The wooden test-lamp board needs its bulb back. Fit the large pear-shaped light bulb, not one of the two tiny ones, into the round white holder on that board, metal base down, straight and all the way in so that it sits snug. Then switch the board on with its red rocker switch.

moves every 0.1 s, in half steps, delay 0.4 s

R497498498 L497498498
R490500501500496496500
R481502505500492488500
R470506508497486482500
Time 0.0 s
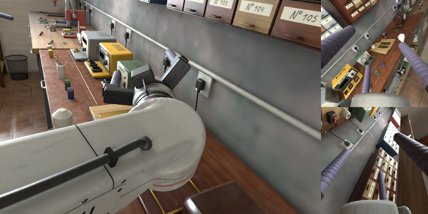C528 R500541361489507599401496489116e434525233 L361531459595507471470531410116e232485420

R461508512496480475496
R454510515495478472500
R454512515496478470494
R455512514495478469500
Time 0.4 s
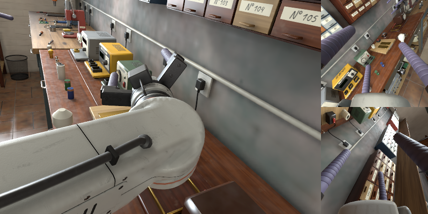C528 R497542362485509599401502485116e434526233 L361531459595507471470531410116e232485420

R455510514494478471500
R455512514495478472500
R455514514496478470497
R456512512496478470500
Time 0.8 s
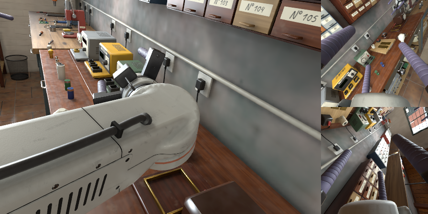C528 R489544365474515595406520471110e437526235 L361531459595507471470531410116e232485420

R456512512495476472500
R456512512494476471500
R458512513494478471497
R458512513496478470507
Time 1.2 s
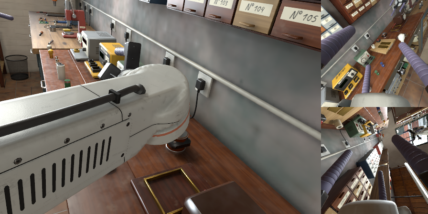C528 R479548369462527588421540454107e440524237 L361531459595507471470531410116e232485420

R458514513496478470500
R458514513495478472500
R458512513495478472497e521496516
R459512511496478470500e519500515
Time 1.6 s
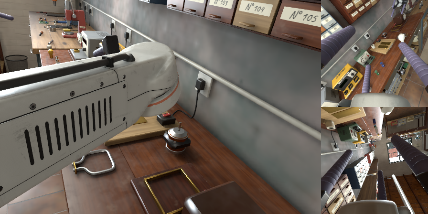C528 R470551372455540580441554440104e444523239 L361531459595507471470531410116e232485420

R461514512496478470497
R461514512495478472500
R462516513494478471500
R463518513495478469500
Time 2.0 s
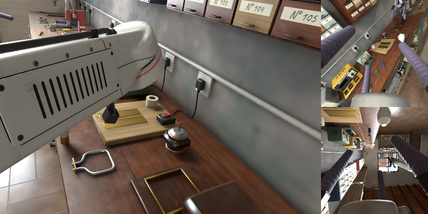C528 R461555375452553570465562430101e448521242 L361531459595507471470531410116e232485420

R462518513496478470500
R465520512495478472500
R470522513495478472500
R470524515496478470500
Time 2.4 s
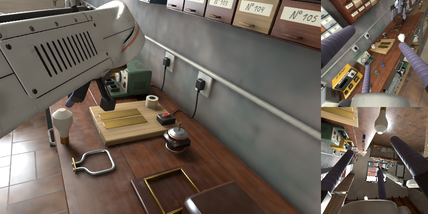C528 R454559379454566560492564424100e452520246 L361531459595507471470531410116e232485420

R471526514496478470500
R474528513496478470500
R476532514496480470500
R480532514496480470500
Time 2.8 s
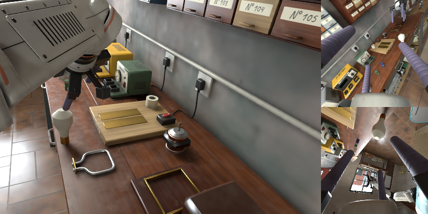C528 R447563381460576551516561422100e457519252 L361531459595507471470531410116e232485420

R483534513495478472500
R487532511496480475500
R492530509498482476500
R496522507498486480500
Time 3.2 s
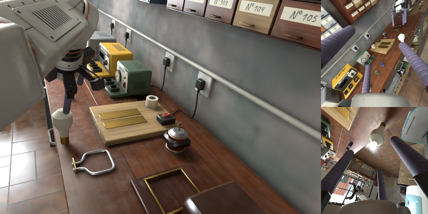C528 R442570385470585543542552426100e464518259 L361531459595507471470531410116e232485419

R495516504497490485500
R497510501
hold
hold
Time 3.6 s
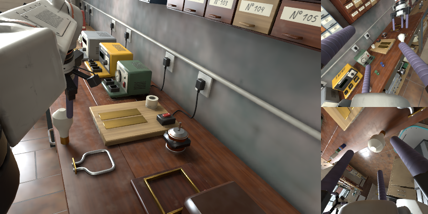C528 R440578388483592536564538433100e469519268 L361531459595507471470531410116e232485419

hold
hold
hold
R497496498
hold
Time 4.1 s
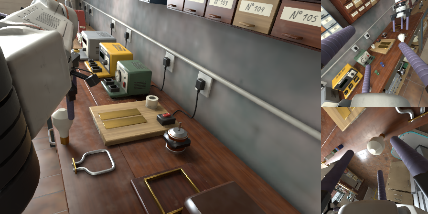C528 R439580389486593535568534435100e471520271 L361531459595507471470531410116e232485419

hold
R497500498
R496512500
R495524504501498498503
R492538509501498498503
R491548511500500500489
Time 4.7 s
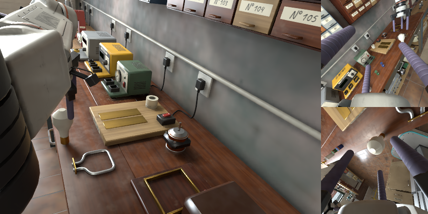C528 R439580389486593535567534435100e471520271 L361531459595507471470531410116e232485419

R490552513
R492552514500500500479
R492544514501500498500
R493536512501500498496
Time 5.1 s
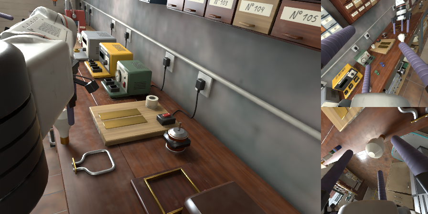C528 R438587390486593535568534435103e472520273 L361531459595507471470531410116e232485419

R493526508
R495518504
R496508502
hold
